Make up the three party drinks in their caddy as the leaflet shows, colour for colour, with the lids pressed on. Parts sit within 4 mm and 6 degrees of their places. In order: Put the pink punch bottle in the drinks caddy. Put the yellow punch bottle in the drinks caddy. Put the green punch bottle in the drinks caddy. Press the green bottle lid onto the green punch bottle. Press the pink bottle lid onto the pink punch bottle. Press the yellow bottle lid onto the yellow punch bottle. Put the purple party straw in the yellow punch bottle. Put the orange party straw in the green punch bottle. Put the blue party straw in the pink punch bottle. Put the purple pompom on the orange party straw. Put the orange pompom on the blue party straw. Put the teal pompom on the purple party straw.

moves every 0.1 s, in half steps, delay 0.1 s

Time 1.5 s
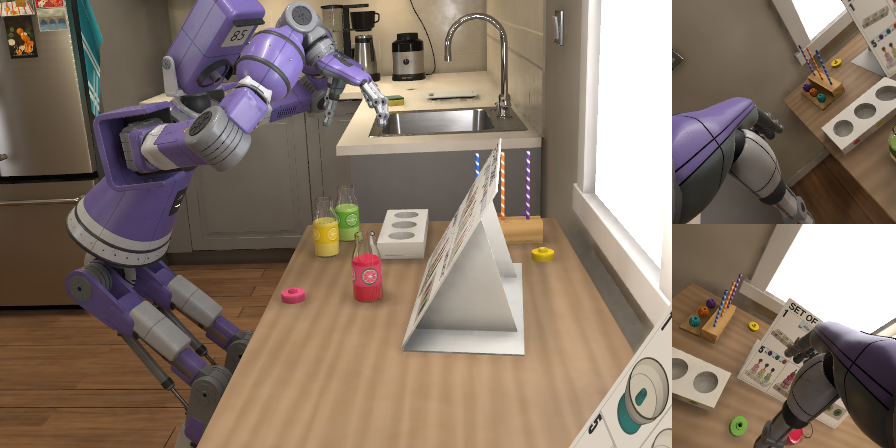C517 R505570632500600501596500473096t515488623i521606624m504606625r487607622e442569595 L503574728501600500404501528096t515512623i521394624m504394625r487393622e481572794

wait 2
Ri501500500r500489501
Ri502500500m501500500r500458494
Ri502500500m502500500r502437467
Rr503450448
Rr502479458
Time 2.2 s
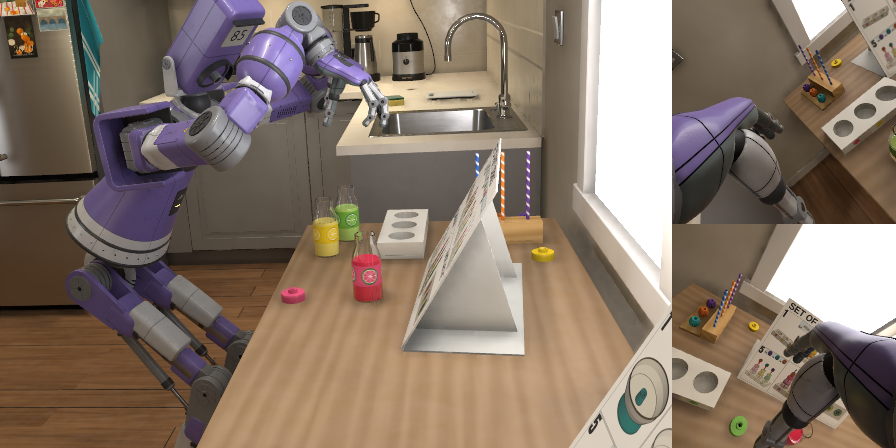C517 R505570632500600501596500473096t515488623i523605624m505606625r488550602e442569595 L503574728501600500404501528096t515512623i521394624m504394625r487393622e481572794

Rr501496480
Rr500499493
Ri500498501r500500495
R500502496t500505501i500492501m500495500r500501496
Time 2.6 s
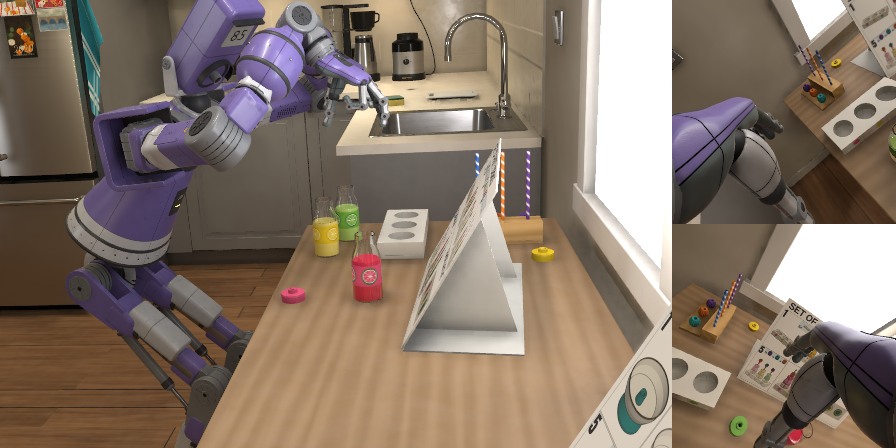C517 R505570632500600501596500473096t515488623i523605624m506606625r490539569e442569595 L503574728501600500404501528096t515512623i521394624m504394625r487393622e481572794

R498504490e488496492
R500510478t500504501m500495500e478494483
R499516466t500505501m500495500e467496476
R501522454t500511502i500496501m500495500r500500499e461498472 Le501504497
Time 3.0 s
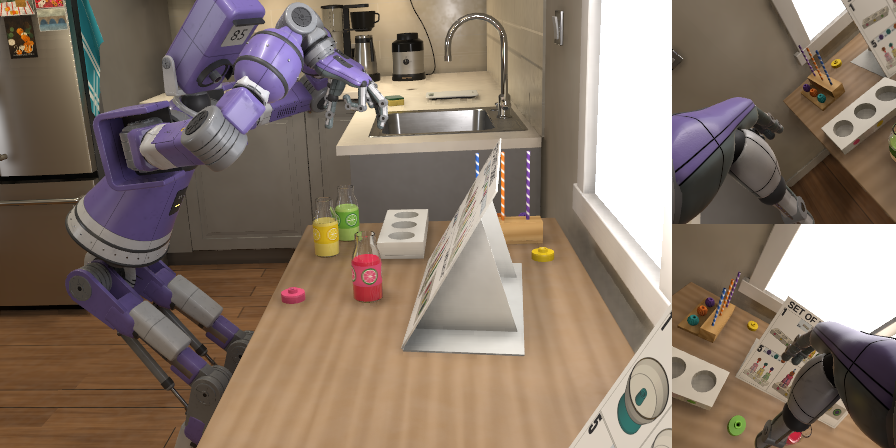C517 R505570630500600500596500473092t515492624i523597625m506601625r490540566e440568594 L503573728501600500404501528096t515512623i521394624m504394625r487393622e481572794

R503526447t500503500i501500500m500498500r500499500
R504526445t500506501i500496501m500496500r500500499
R502530445t500496499i500502499m501500500r500500501
R503524447t500497499
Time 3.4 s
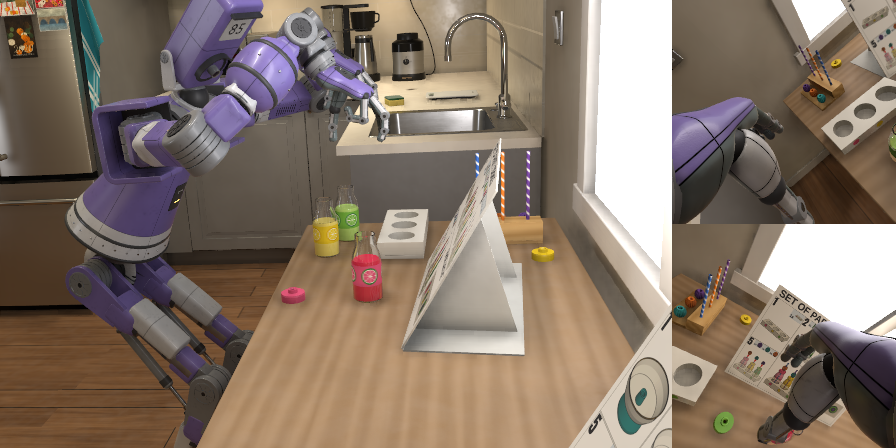C517 R506576618500600501596500473080t515500625i524595626m506596625r490540566e431570587 L503574728500600500404500528096t515512623i521394624m504394625r487393622e481572794

R503526447m500502500
R503524447i500501500
R504524445
R503524443
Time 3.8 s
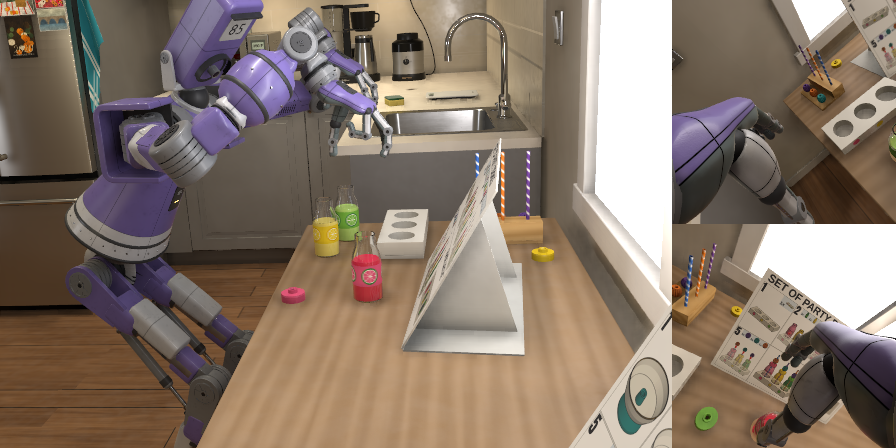C517 R506581608500600501596500473086t515496624i523597625m506597625r490540567e427573585 L503574728501600500404501528096t515512623i521394624m504394625r487393622e481572794

R501526444
R500526444
R499530447
R500536455
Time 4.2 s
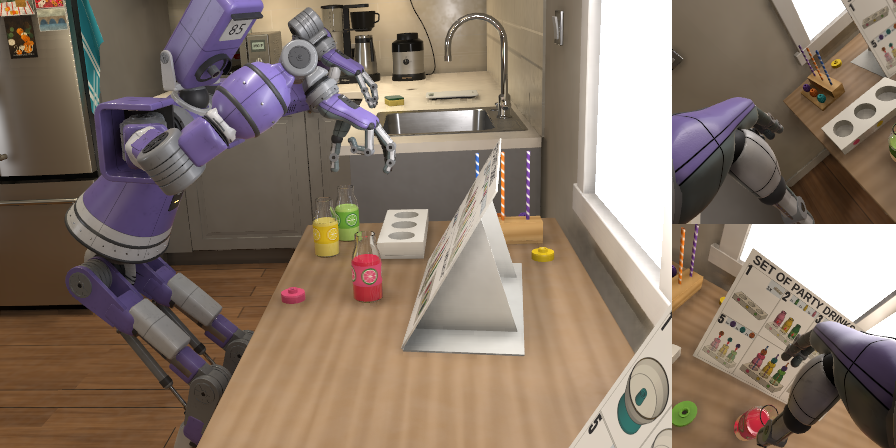C517 R507587595500600501596500473086t515496624i523597625m506597625r490540567e421576582 L503574728501600500404501528096t515512623i521394624m504394625r487393622e481572794

R499544466
R499548477
R500550483
R500542489
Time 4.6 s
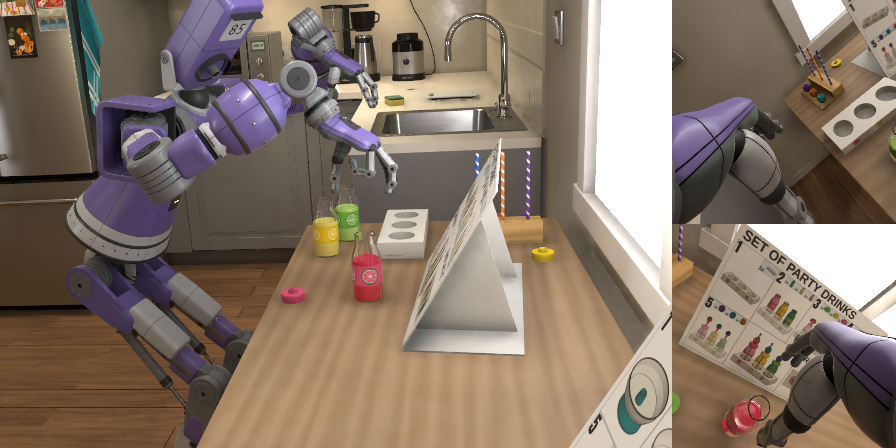C517 R507595589500600501596500473086t515496624i523597625m506597625r490540567e417579581 L503574728501600500404501528096t515512623i521394624m504394625r487393622e481572794

R502530493
R501518497
hold
hold
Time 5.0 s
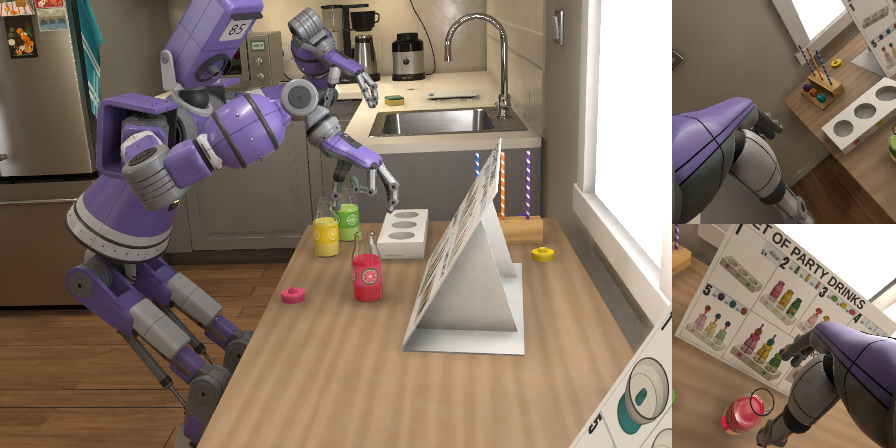C517 R507602587500600501596500473086t515496624i523597625m506597625r490540567e415582580 L503574728501600500404501528096t515512623i521394624m504394625r487393622e481572794

hold
Rt500504500i500496500m500497500
R501506502t500510500i500491500m500491500
R501510502t500512500i500488500m500488500
R500512500t500507500i500497500m500497500r500500499
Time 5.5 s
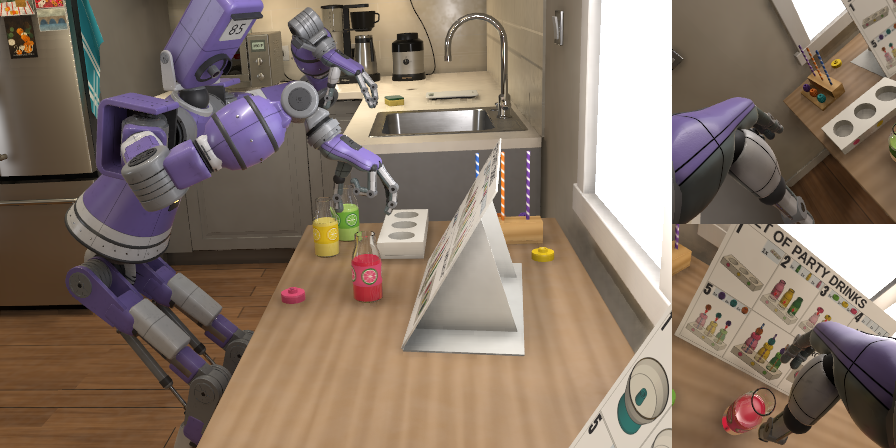C517 R507603587500600501596500473073t515503624i523591625m506591625r490540567e415582580 L503574728501600500404501528096t515512623i521394624m504394625r487393622e481572794

R500510500t501522499i500489500m500490499r500500497
R500512500t500501500i500499500m500499500r500500499
R498512501t501515499i500490500m500490499r500500499
R498512501t499492500i500502500m500501500r500500502
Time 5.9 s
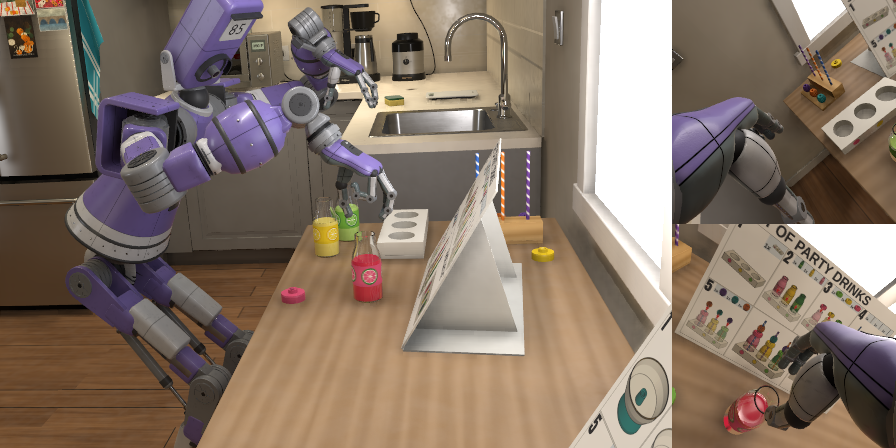C517 R507605587500600501596500473052t516516624i523582625m506583625r490540565e414583580 L503574728501600500404501528096t515512623i521394624m504394625r487393622e481572794

R499512498r500500501
R501512497
R500512500t500496500
R500512500
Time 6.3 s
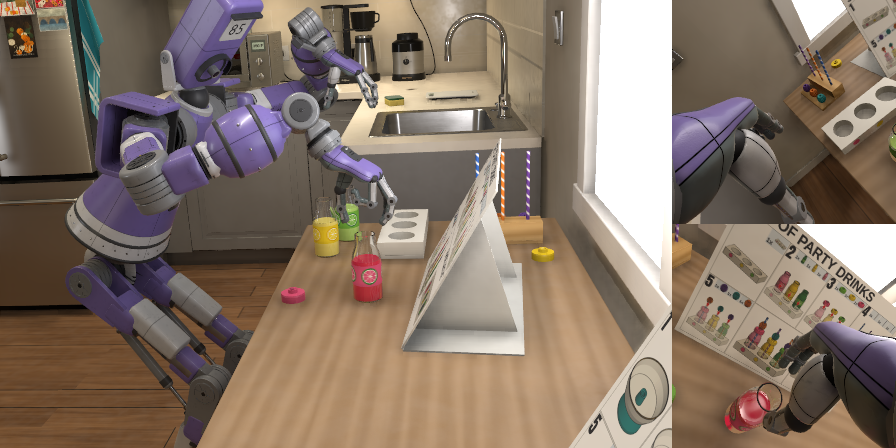C517 R507608587500600501596500473059t515510624i523584625m506584625r490540566e414584580 L503574728501600500404501528096t515512623i521394624m504394625r487393622e481572794

R500512500
R499512498
R499512498
R500512500
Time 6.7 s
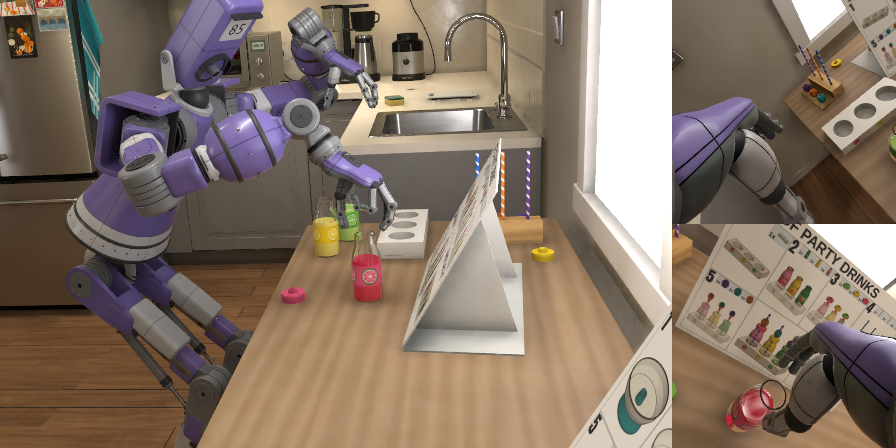C517 R507610587500600501596500473059t515510624i523584625m506584625r490540566e413584580 L503574728501600500404501528096t515512623i521394624m504394625r487393622e481572794

R500512500
R500512500
R500512500
R499512498
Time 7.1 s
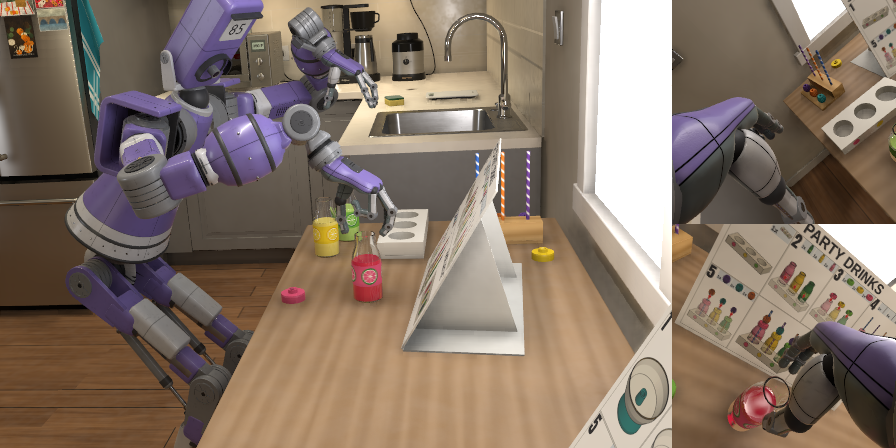C517 R507613587500600501596500473059t515510624i523584625m506584625r490540566e413585580 L503574728501600500404501528096t515512623i521394624m504394625r487393622e481572794

R499512498
R499512498
R500512500
R500512500
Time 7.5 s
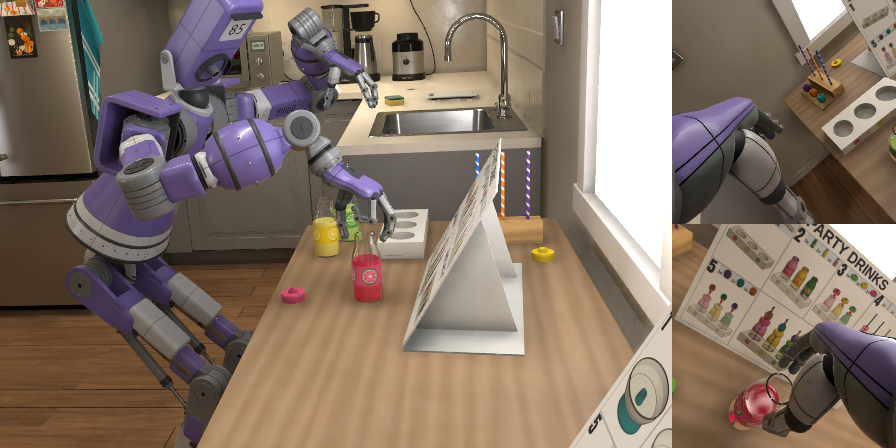C517 R507615587500600500596500473059t515510624i523584625m506584625r490540566e412586580 L503574728501600500404501528096t515512623i521394624m504394625r487393622e481572794

R500512500
hold
hold
R500500500
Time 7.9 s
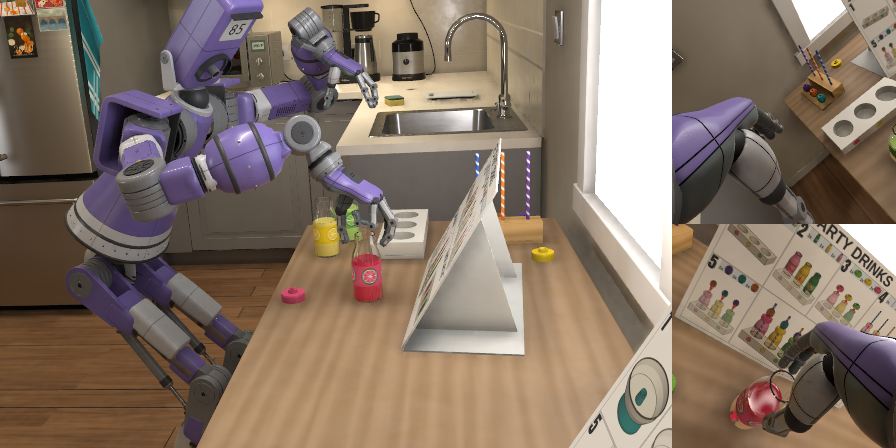C517 R507617587500600501596500473059t515510624i523584625m506584625r490540566e412587580 L503574728501600500404501528096t515512623i521394624m504394625r487393622e481572794

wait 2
Rt500505500i500495500m500495500
hold
Rt500505500i500495500
Rt500504500i500495500m500496500
Rt500504500i500495500m500496500
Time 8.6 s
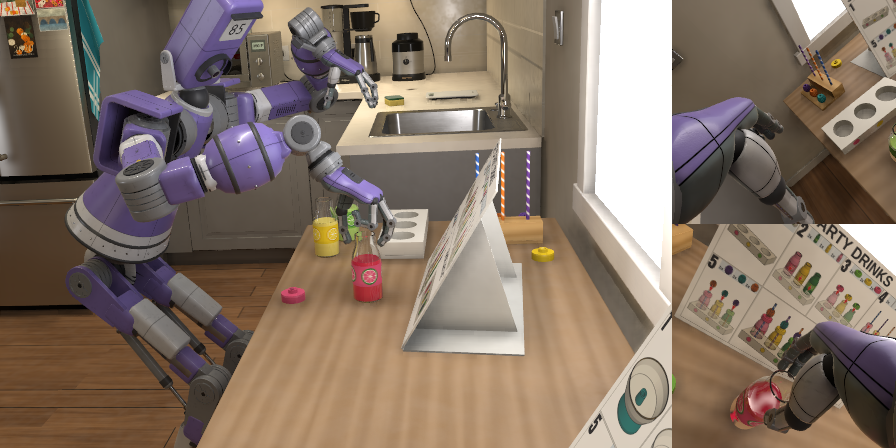C517 R507617587500600501596500473048t515515624i523578626m506579625r490540566e411587580 L503574728501600500404501528096t515512623i521394624m504394625r487393622e481572794

Rt500504500i500495500m500496500
Rt500504500i500495500m500496500
Rt500504500i500495500m500496500
Rt500504500i500495500m500496500
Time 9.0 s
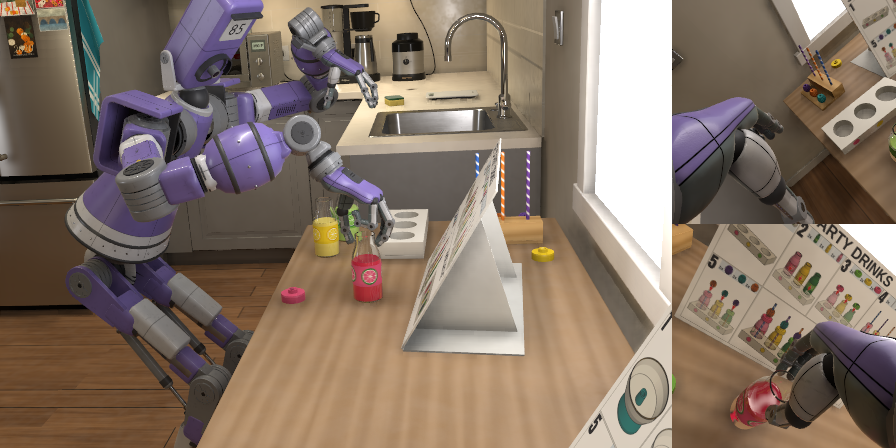C517 R507617587500600501596500473038t515520624i523572626m506573625r490540566e412587580 L503574728501600500404501528096t515512623i521394624m504394625r487393622e481572794

Rt500504500i500499500m500496501
Rt500499500m500496501
Rt500499500m500495500
Rt500505499i500496499m500498499
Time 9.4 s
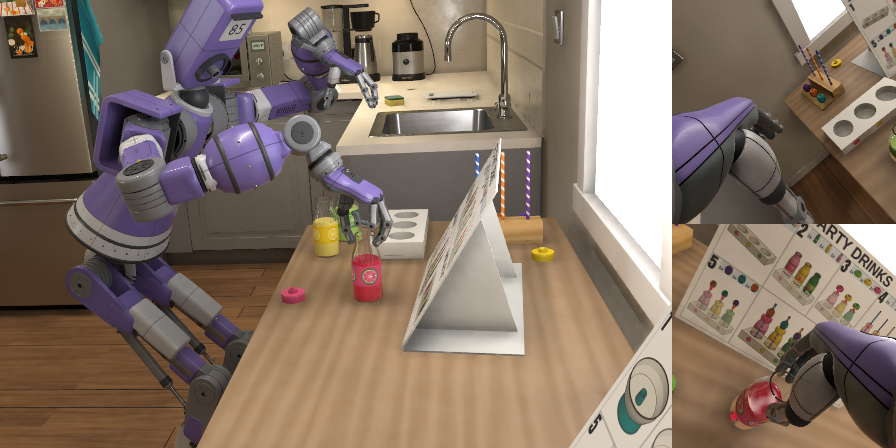C517 R507617587500600501596500473036t515520625i524571626m506569626r490540566e412587580 L503574728501600500404501528096t515512623i521394624m504394625r487393622e481572794

Rt501516497i499492499m500495498r500500498
Rt501518496i499492498r500500497
Rt501518496i499491498m500493497r500500497
Rt501519496i499490498m500492497r500500497
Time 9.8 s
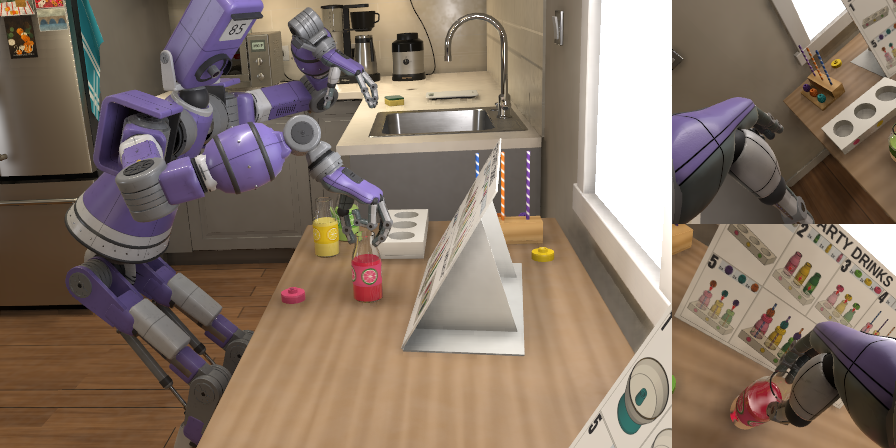C517 R507617587500600501596500473032t515523624i524570626m506569625r490540564e412587580 L503574728501600500404501528096t515512623i521394624m504394625r487393622e481572794

R500498500t501519495i499490497r500500497
R500494500i499489497m500492497r500500497
R500488500t502520495m500491497r500501497
R500478500t502521494r500501497
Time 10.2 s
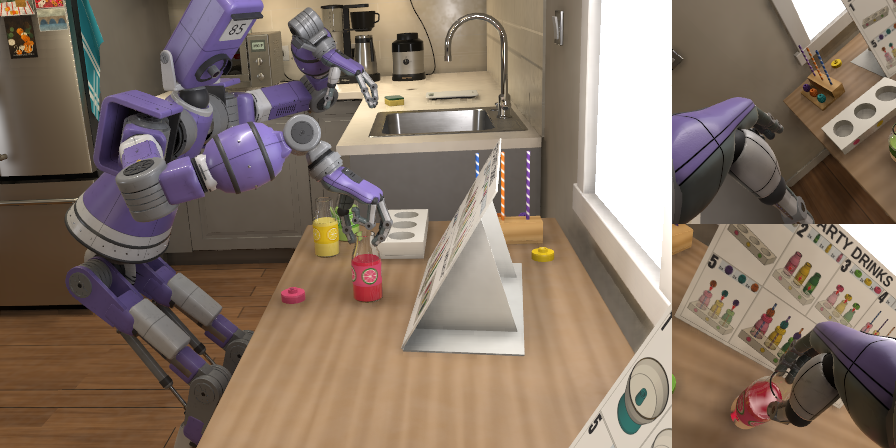C517 R507617587500600501596500473031t515523624i524570625m506569625r490540560e412587580 L503574728501600500404501528096t515512623i521394624m504394625r487393622e481572794

R499468503t503524493i498487497m500489496
R500460504t503525493r500501498
R501452504
R501448504i498486496r500501499
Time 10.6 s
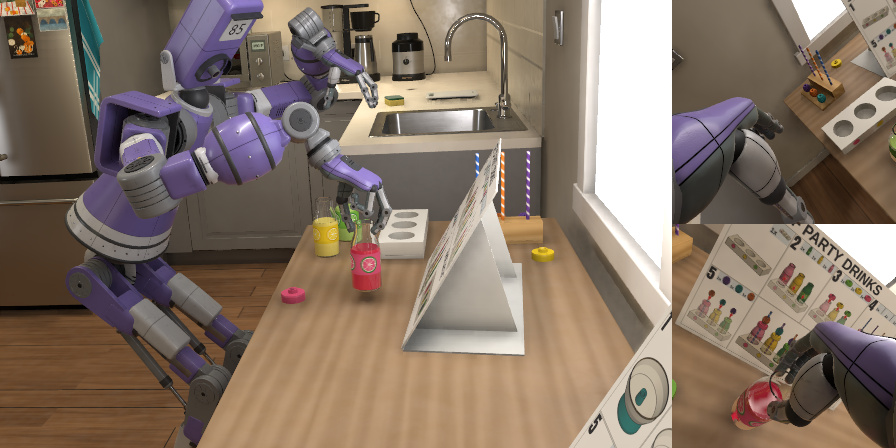C517 R507609587500600501596500473031t515523624i524570626m506569625r490542557e413584580 L503574728501600500404501528096t515512623i521394624m504394625r487393622e481572794

R501450508r500501499
R503456514
R508462525
R511474539500496500500
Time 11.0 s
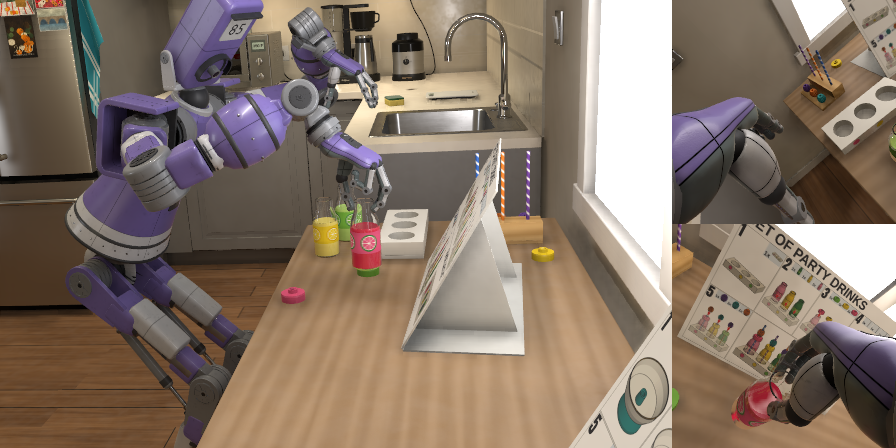C517 R507601589500600501596500473031t515523624i524569625m506569625r490543556e416582580 L503574728501600500404501528096t515512623i521394624m504394625r487393622e481572794

R512486547500494500500
R515492554500494500500
R516494556500494500500
R516498556500494500500
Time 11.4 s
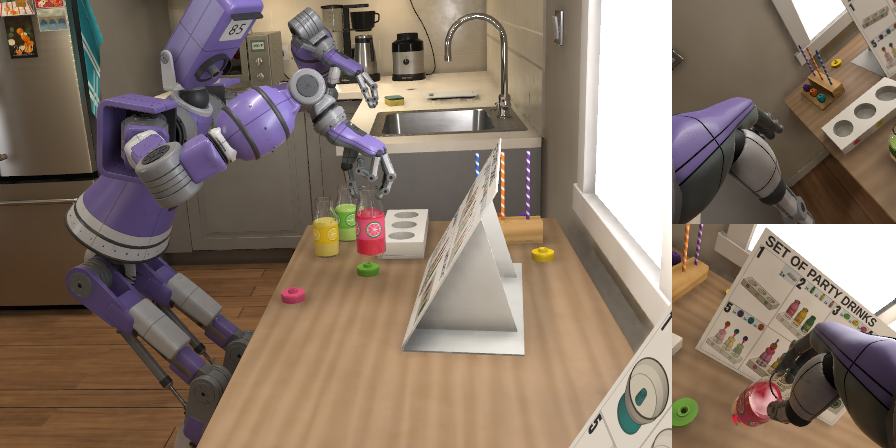C517 R510598601500600501597500477031t515523624i524569625m506569625r490543556e423581583 L503574728501600500404501528096t515512623i521394624m504394625r487393622e481572794

R516500556500494500500
R516500556500494500500
R515498561500494500500
R513498561500494500500t504525492
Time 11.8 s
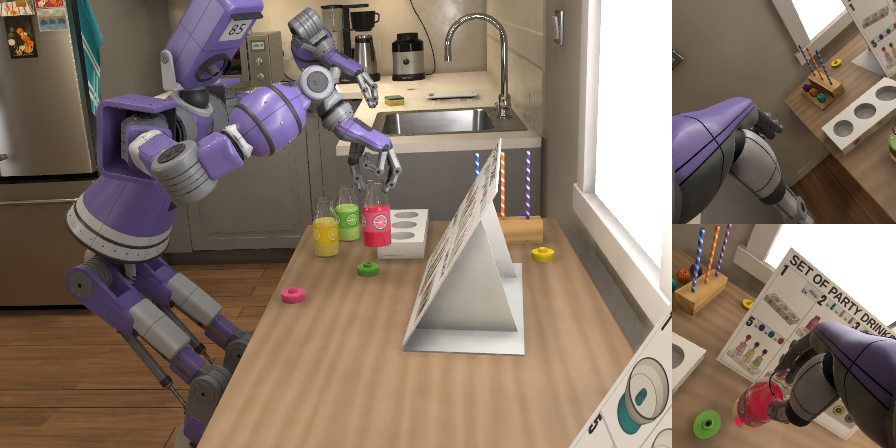C517 R513598611500600500598500481031t515523624i524569625m506569625r490543556e427581585 L503574728501600500404501528096t515512623i521394624m504394625r487393622e481572794

R514498559502494499500
R516500556502494499500
R514498559500494500500
R513498560500494500500
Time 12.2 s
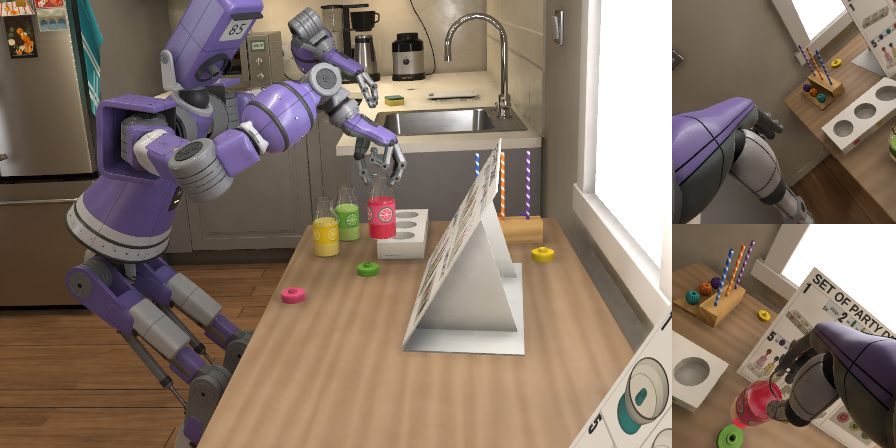C517 R516598624500600501599500485031t516523624i524570625m506569625r490543556e434582589 L503574728501600500404501528096t515512623i521394624m504394625r487393622e481572794

R511498560500494500500
R513500561500494500500
R516498563500494500500
R515498561500494500500
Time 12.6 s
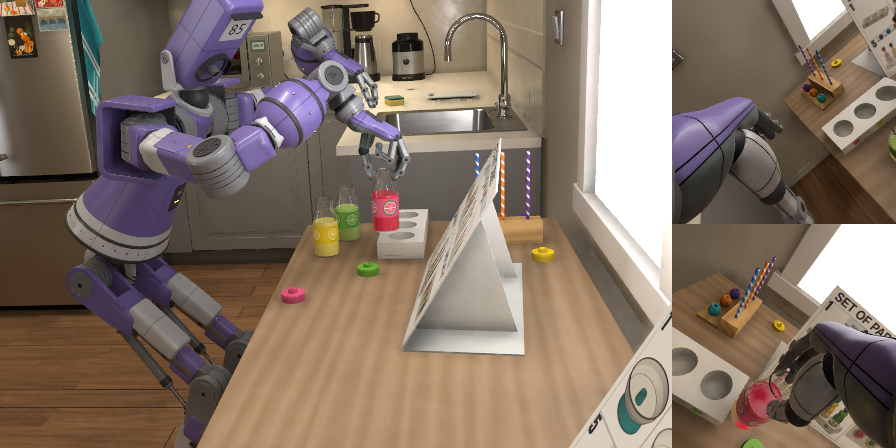C517 R519598636500600501599500489031t516523624i524570625m506569625r490543556e441581594 L503574728501600500404501528096t515512623i521394624m504394625r487393622e481572794

R515500561500494500500
R516502558500494500500
R517500560500494500500
R517498560502494499500
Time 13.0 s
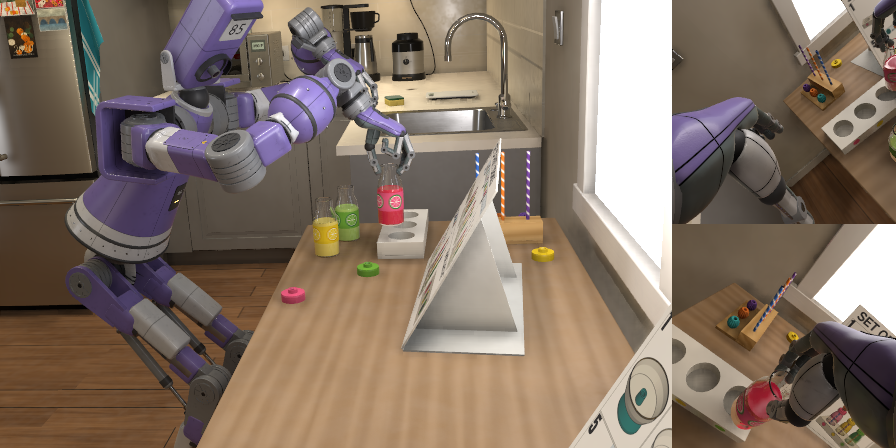C517 R523599650499600501600501494031t516524624i524570625m506569625r490543556e450580602 L503574728501600500404501528096t515512623i521394624m504394625r487393622e481572794

R517496560502494499500
R516496558499494498500
R516496556499494498500
R514500557500494500500
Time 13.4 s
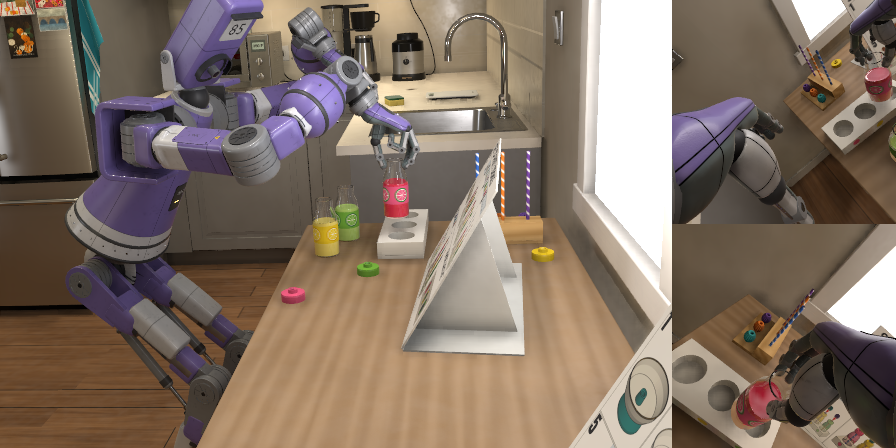C517 R526598661500600500600500498031t516524624i524570625m506569625r490543556e455579608 L503574728501600500404501528096t515512623i521394624m504394625r487393622e481572794

R513500561500494500500
R514498563500494500500
R516496563502494499500
R516496558502494499500
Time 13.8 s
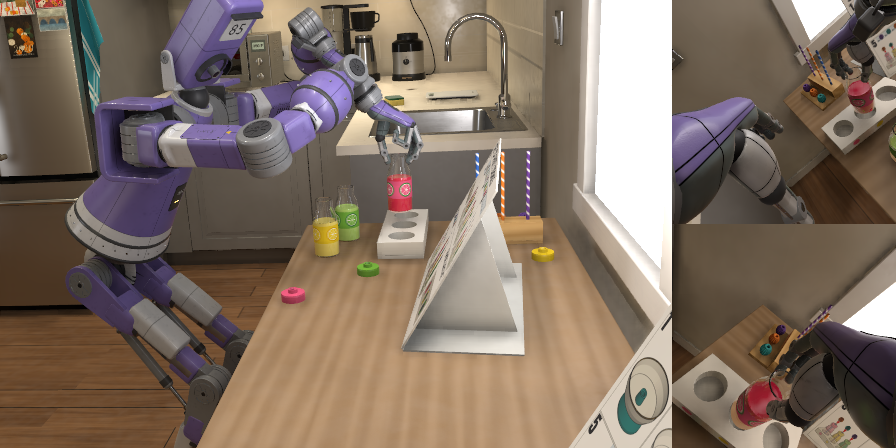C517 R530598676499600501600501503031t516524624i524570625m506569625r490543556e462578619 L503574728501600500404501528096t515512623i521394624m504394625r487393622e481572794

R514498552499494498500
R511500549499494498500
R507506546
R506514538500498500500
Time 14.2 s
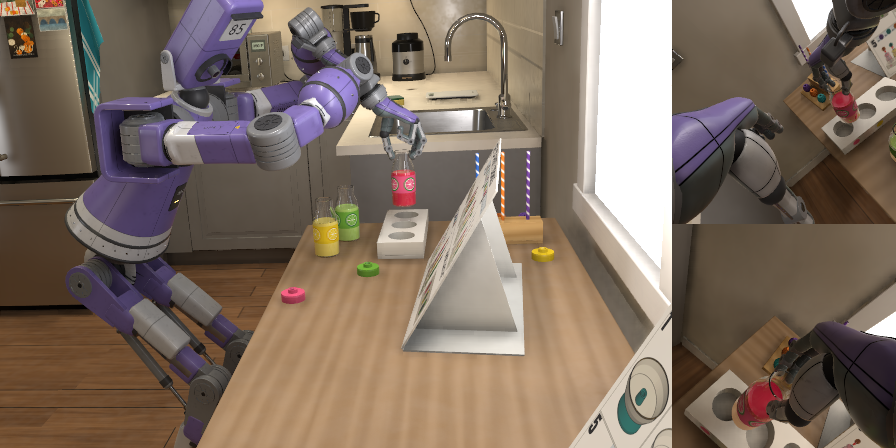C517 R532599685500600501600500507031t516524624i524570625m506569625r490543556e465577626 L503574728501600500404501528096t515512623i521394624m504394625r487393622e481572794

R504520526
R505520517
R503516512
R502512510
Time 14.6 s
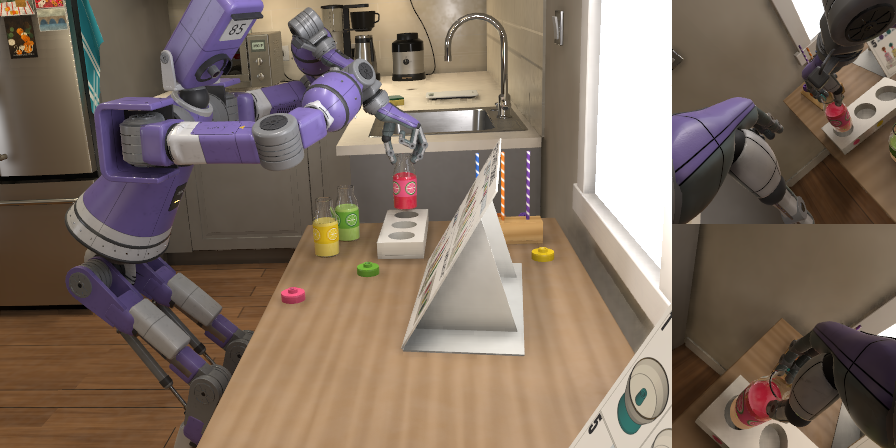C517 R533603691500600501600500507031t516524624i524570625m506569625r490543556e466578631 L503574728501600500404501528096t515512623i521394624m504394625r487393622e481572794

R500508506
R501502502
hold
Rt501524493
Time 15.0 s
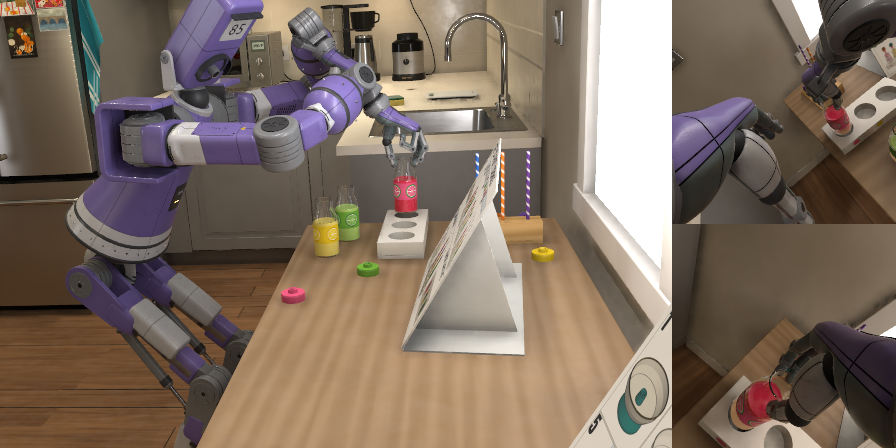C517 R533605692500600501600500507031t516524624i524570625m506569625r490543556e467579631 L503574728501600500404501528096t515512623i521394624m504394625r487393622e481572794

hold
hold
R500500500
R500502500
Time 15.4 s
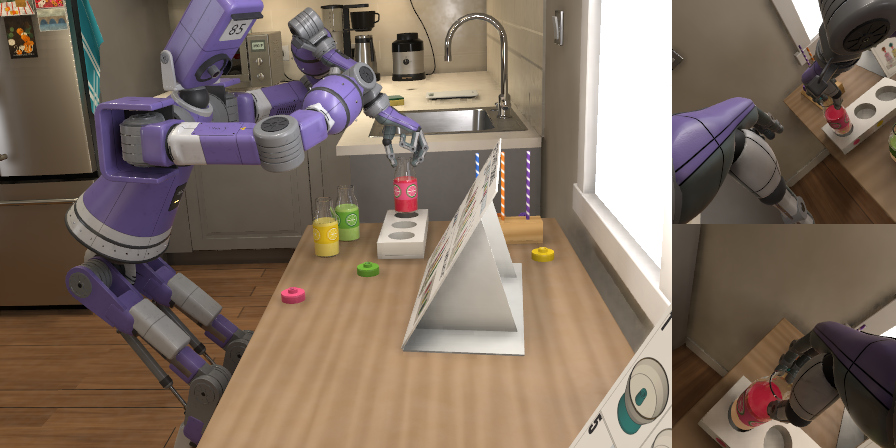C517 R533604692500600501600500507031t515524624i524570625m506569625r490543556e467579631 L503574728501600500404501528096t515512623i521394624m504394625r487393622e481572794

R502506499
R502508499
R500510500
R498510501
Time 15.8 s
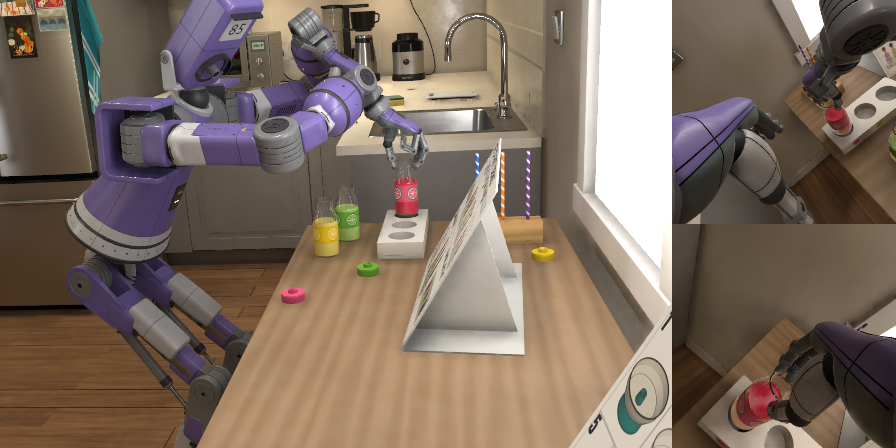C517 R534606691500600501600500507031t515524624i524570625m506569625r490543556e466579631 L503574728501600500404501528096t515512623i521394624m504394625r487393622e481572794

R498510501t503525493
R500510500
R502510499
R501512497
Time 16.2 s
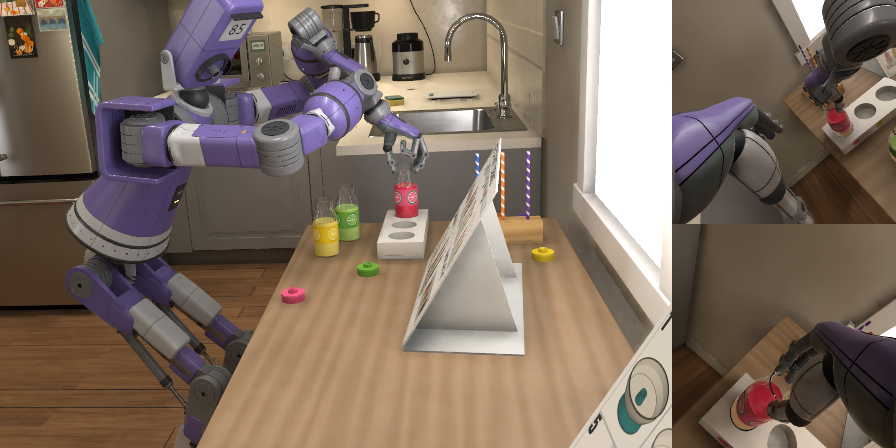C517 R534609692500600501600500507031t515523624i524570625m506569625r490543556e466581631 L503574728501600500404501528096t515512623i521394624m504394625r487393622e481572794

R501512497
R501510497
R500508500
R500510500
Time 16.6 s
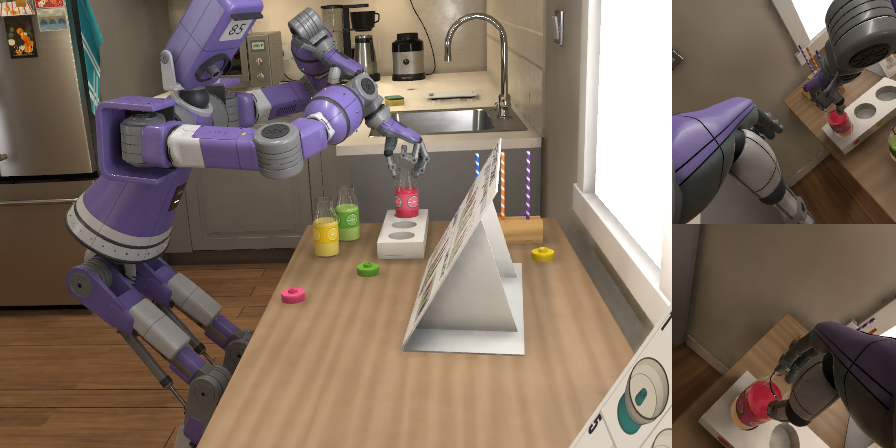C517 R534612691500600501600500507031t515523624i524570625m506569625r490543556e466583630 L503574728501600500404501528096t515512623i521394624m504394625r487393622e481572794

R500510500
R500510500
R500510500
R500508500
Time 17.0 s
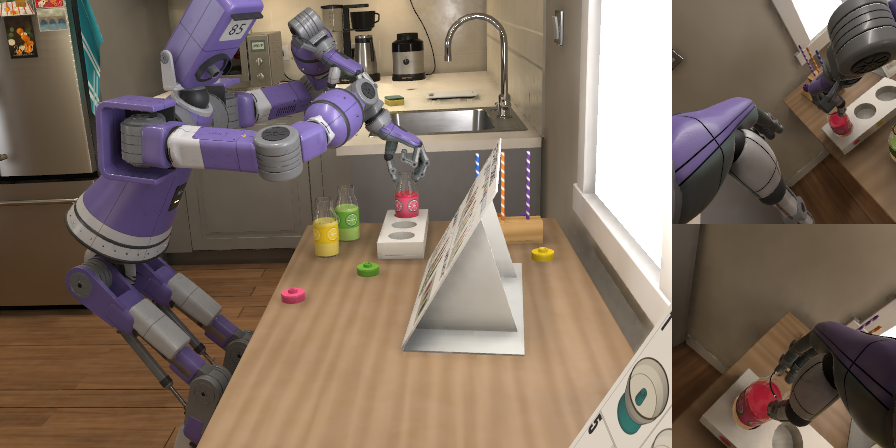C517 R534614691500600501600500507031t515523624i524570625m506569625r490543556e466584630 L503574728501600500404501528096t515512623i521394624m504394625r487393622e481572794

R500508500
R500506500
R500498500
hold
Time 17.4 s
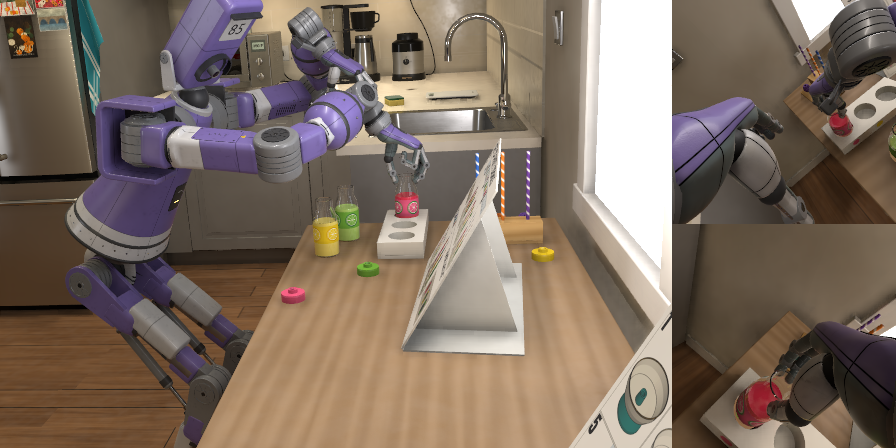C517 R534615691500600501600500507031t515523624i524569625m506569625r490543556e466584630 L503574728501600500404501528096t515512623i521394624m504394625r487393622e481572794

hold
hold
Rt504525492i497486496
hold
